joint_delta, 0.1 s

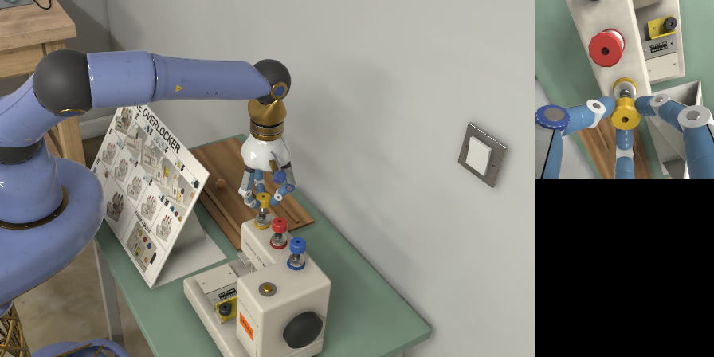R joints 96 48 73 93 -47 75 -136, 372 -366 279, 0 0 -100, -52 86 0, 23, tips 0 -19 146, 17 10 146, -18 10 146. Torso joints 572. Base. Camera -288 -1024 1037, 57 56 -61, 72 -69 4

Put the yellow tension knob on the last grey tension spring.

R499504495505496492503485t500508497i491495496m510494495
